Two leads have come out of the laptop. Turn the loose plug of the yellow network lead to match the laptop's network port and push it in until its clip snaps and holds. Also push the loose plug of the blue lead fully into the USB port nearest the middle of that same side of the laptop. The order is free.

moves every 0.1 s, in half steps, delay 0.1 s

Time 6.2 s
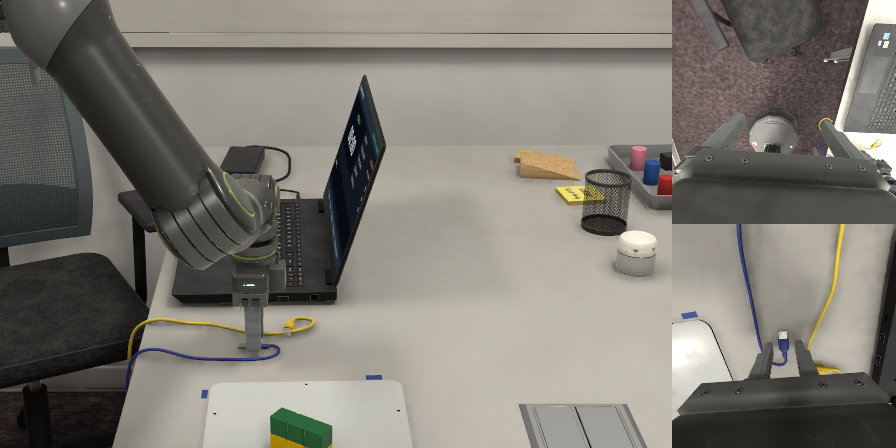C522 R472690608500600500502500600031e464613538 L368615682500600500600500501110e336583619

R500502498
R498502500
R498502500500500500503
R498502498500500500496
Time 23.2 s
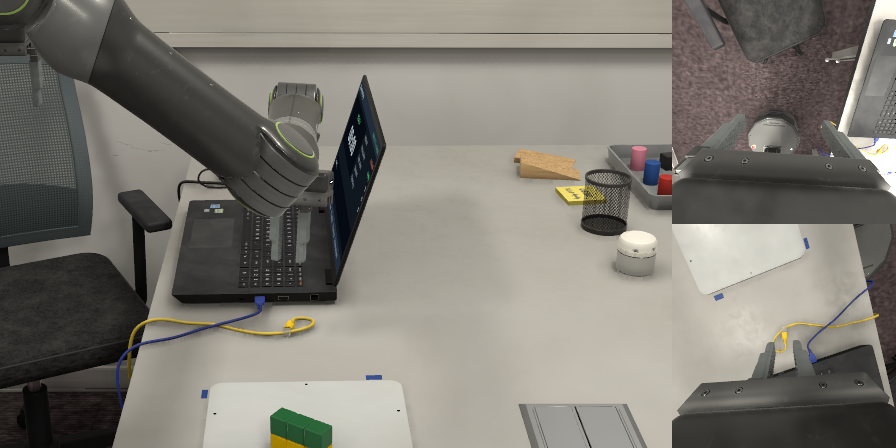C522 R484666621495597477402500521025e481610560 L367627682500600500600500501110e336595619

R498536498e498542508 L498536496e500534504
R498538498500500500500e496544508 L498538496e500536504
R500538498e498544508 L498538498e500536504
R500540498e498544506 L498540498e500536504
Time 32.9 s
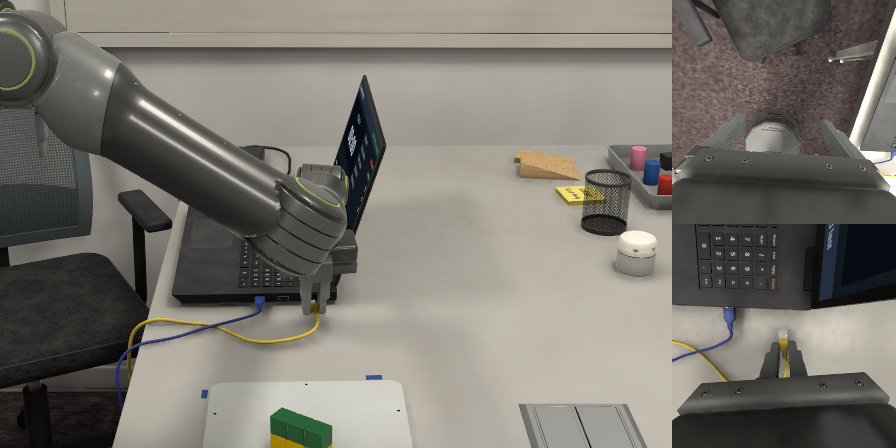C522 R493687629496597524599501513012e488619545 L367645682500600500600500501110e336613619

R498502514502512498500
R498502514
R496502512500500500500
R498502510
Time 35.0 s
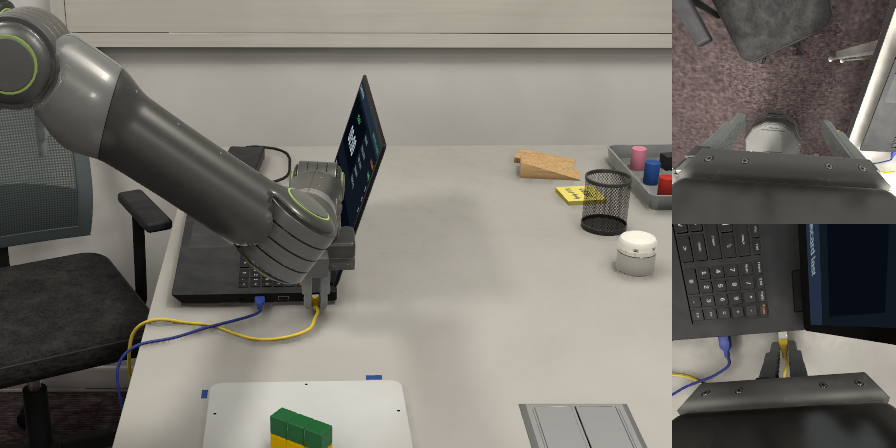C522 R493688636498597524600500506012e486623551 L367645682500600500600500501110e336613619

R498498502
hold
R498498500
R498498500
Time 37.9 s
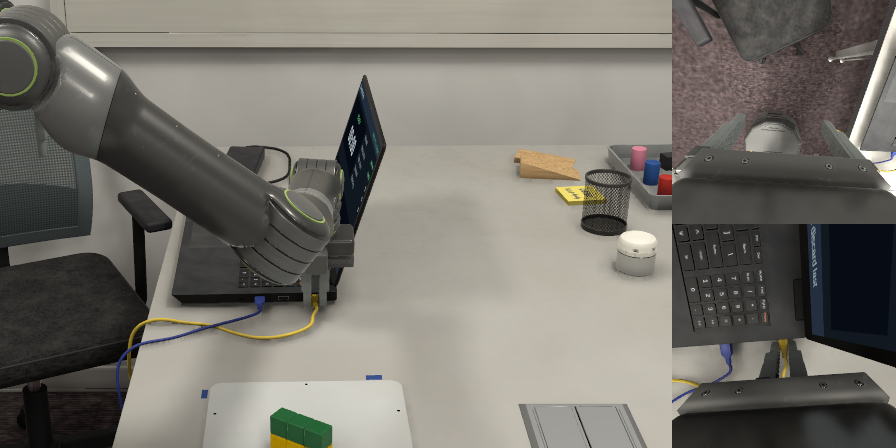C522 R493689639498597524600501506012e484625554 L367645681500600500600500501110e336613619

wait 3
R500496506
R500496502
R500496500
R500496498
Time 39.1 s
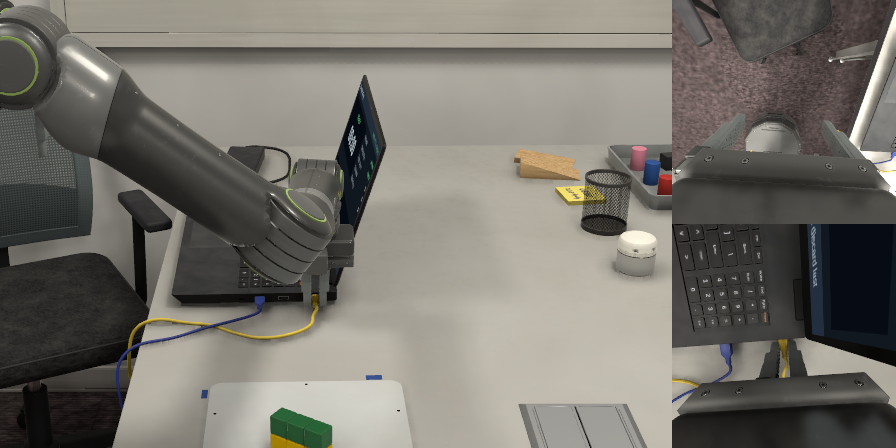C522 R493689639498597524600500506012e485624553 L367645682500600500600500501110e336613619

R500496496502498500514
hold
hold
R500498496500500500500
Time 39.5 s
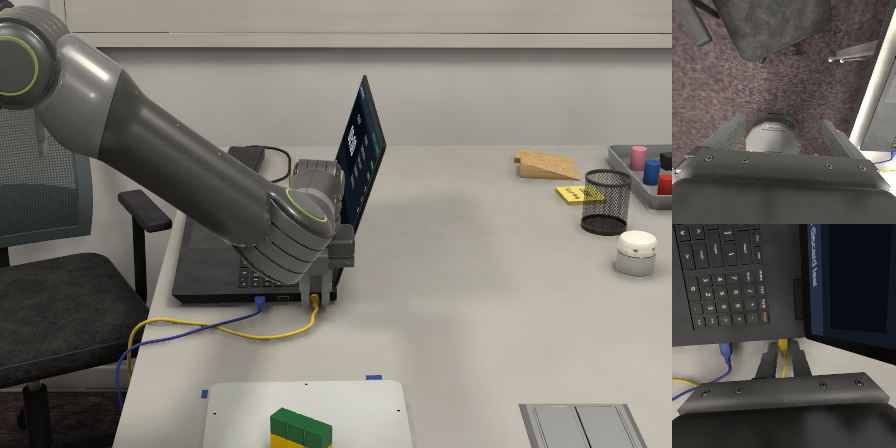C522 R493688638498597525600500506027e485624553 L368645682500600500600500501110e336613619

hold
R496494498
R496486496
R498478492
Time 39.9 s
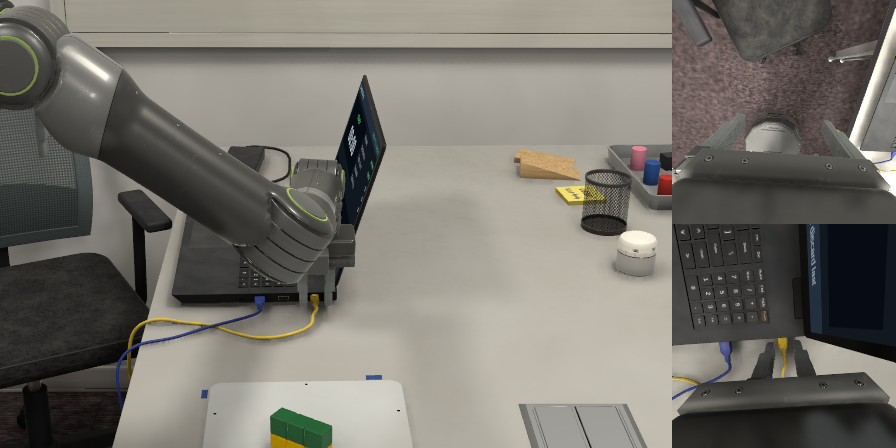C522 R493688638498597525600500506026e485624553 L368645682500600500600500501110e336613619

R498470490
R498468490500500500507
R498470490
R498472490500500500516
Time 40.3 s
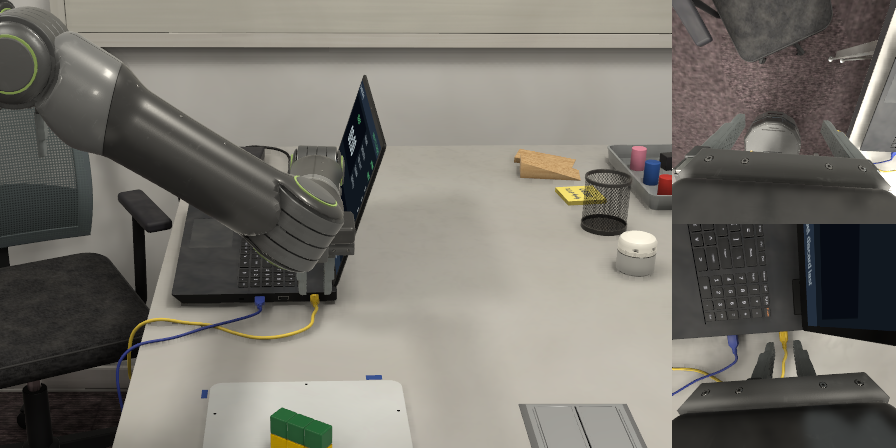C522 R493681636498597524600500506026e489618550 L367645682500600500600500501110e336613619

R496468488
R494462482500500500521
R494458476
R492456474500500500511
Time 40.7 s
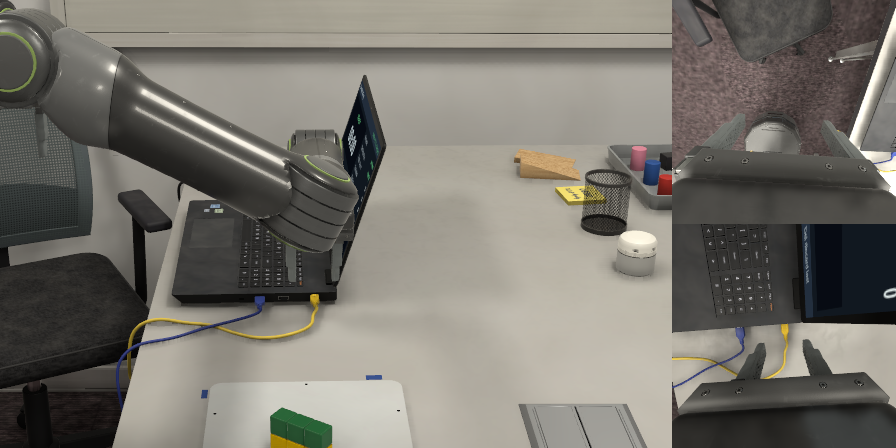C522 R492674633498597524600500506053e494609547 L368645682500600500600500501110e336613619

R490456472
R490456470500500500509
R488456468
R488458468500500500507
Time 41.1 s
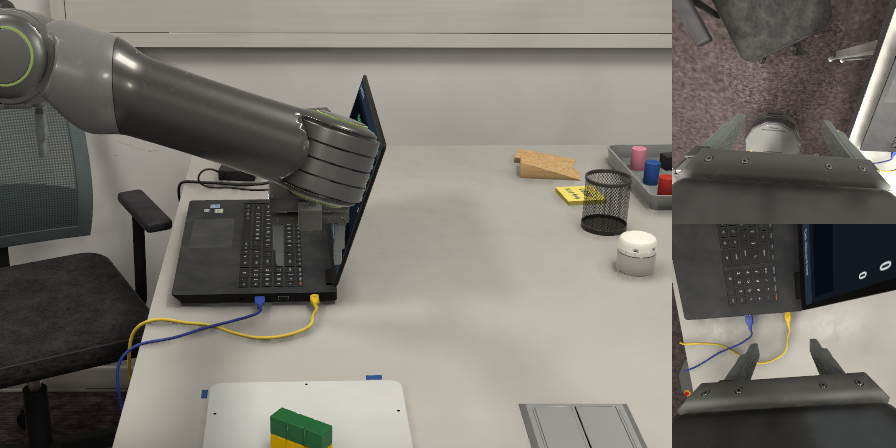C522 R491666628498597524600500506073e498597544 L368645682500600500600500501110e336613619

R488462470
R490472476
R494486488
hold
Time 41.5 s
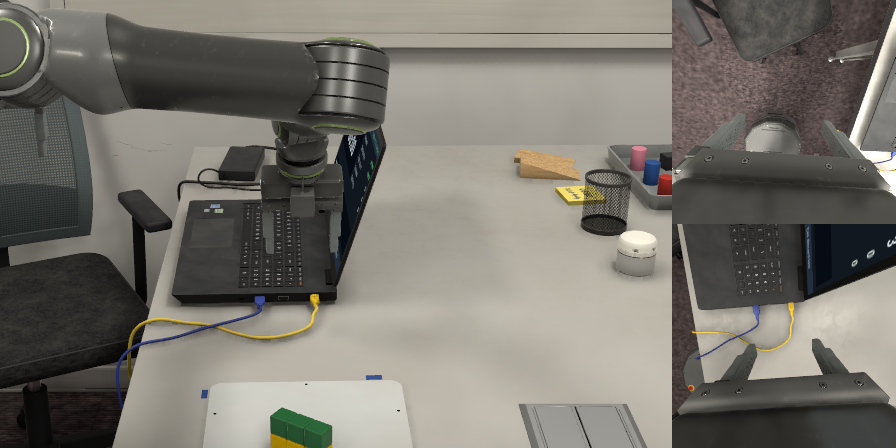C522 R488659622499597524600500506080e502576543 L367645682500600500600500501110e336613619

hold
hold
hold
hold
R498496494
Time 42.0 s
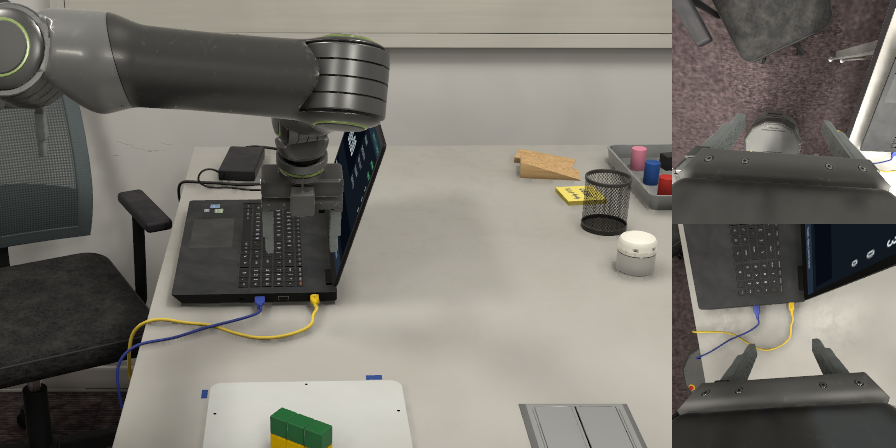C522 R489659622498597524600500506080e502576543 L367645682500600500600500501110e336613619

R498496494
hold
hold
hold
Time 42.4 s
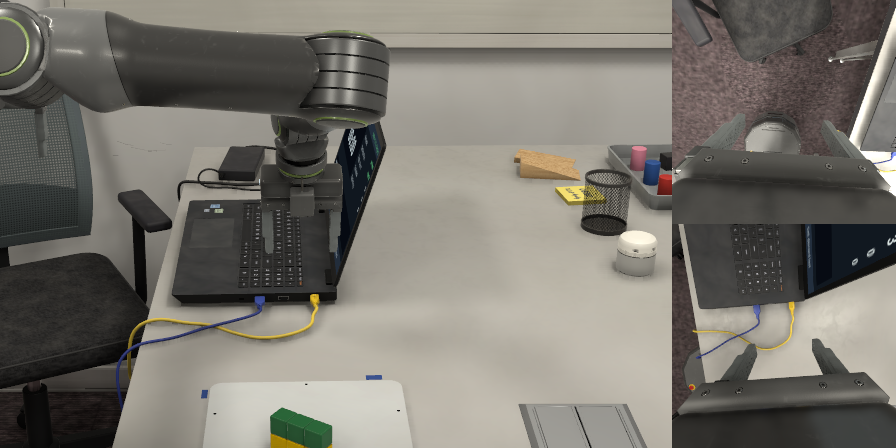C522 R488659622498597524600500506080e502575543 L367645682500600500600500501110e336613619

hold
hold
hold
hold
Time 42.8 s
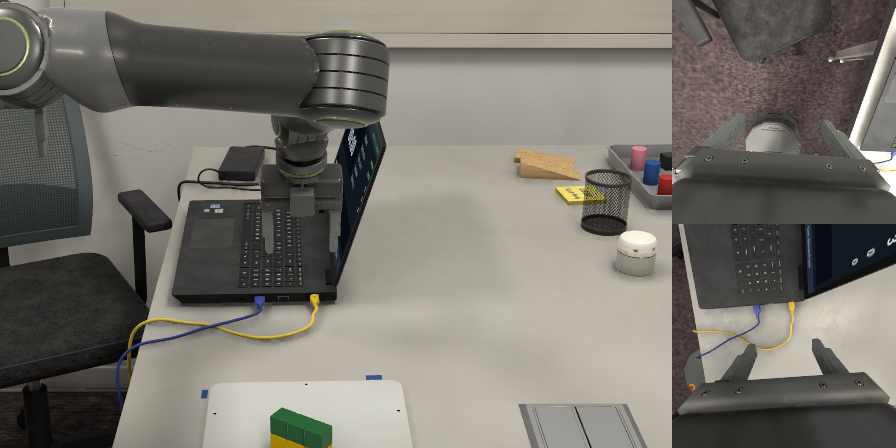C522 R488659622498597524600500506080e502575543 L368645682500600500600500501110e336613619

hold
hold
hold
hold
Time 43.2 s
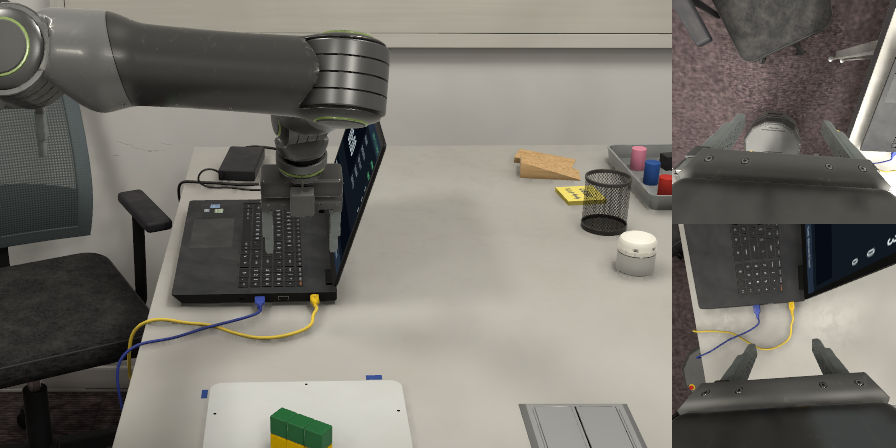C522 R489659622498597524600500506080e502575543 L368645682500600500600500501110e336613619

done
